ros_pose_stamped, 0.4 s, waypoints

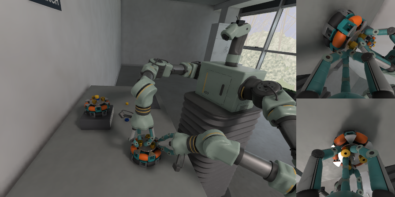R 562 80 89, 1 0 -100, -94 -34 -1, 28, tips 0 -21 146, 19 11 146, -19 11 147. L 485 115 84, 37 -76 -53, 89 14 43, 1, tips 0 11 147, 2 -2 144, -11 -5 148. Base. Camera 756 522 513, -40 -82 -41, -91 41 7
right_pose: {position: {x: 0.5618, y: 0.0799, z: 0.0891}, orientation: {x: -0.818, y: 0.575, z: -0.002, w: 0.002}}
right_gripper: {position: 0.0278}
right_thumb: {thumb_x: 0.0000, thumb_y: -0.0214, thumb_z: 0.1464}
right_index: {index_x: 0.0195, index_y: 0.0111, index_z: 0.1465}
right_middle: {middle_x: -0.0190, middle_y: 0.0109, middle_z: 0.1468}
left_pose: {position: {x: 0.4846, y: 0.1154, z: 0.0843}, orientation: {x: 0.641, y: 0.593, z: -0.139, w: 0.466}}
left_gripper: {position: 0.0008}
left_thumb: {thumb_x: 0.0000, thumb_y: 0.0111, thumb_z: 0.1473}
left_index: {index_x: 0.0016, index_y: -0.0016, index_z: 0.1438}
left_middle: {middle_x: -0.0105, middle_y: -0.0053, middle_z: 0.1480}
base: {forward: 0.0000, left: 0.0000, turn_left: 0.000}

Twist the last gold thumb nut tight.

right_pose: {position: {x: 0.5629, y: 0.0797, z: 0.0888}, orientation: {x: -0.818, y: 0.575, z: -0.002, w: 0.001}}
right_gripper: {position: 0.0067}
right_thumb: {thumb_x: 0.0000, thumb_y: -0.0175, thumb_z: 0.1464}
right_index: {index_x: 0.0153, index_y: 0.0088, index_z: 0.1454}
right_middle: {middle_x: -0.0101, middle_y: 0.0056, middle_z: 0.1455}
left_pose: {position: {x: 0.4848, y: 0.1138, z: 0.0784}, orientation: {x: 0.641, y: 0.594, z: -0.142, w: 0.465}}
left_gripper: {position: 0.0137}
left_thumb: {thumb_x: 0.0000, thumb_y: 0.0093, thumb_z: 0.1472}
left_index: {index_x: 0.0235, index_y: -0.0119, index_z: 0.1519}
left_middle: {middle_x: -0.0081, middle_y: -0.0047, middle_z: 0.1470}
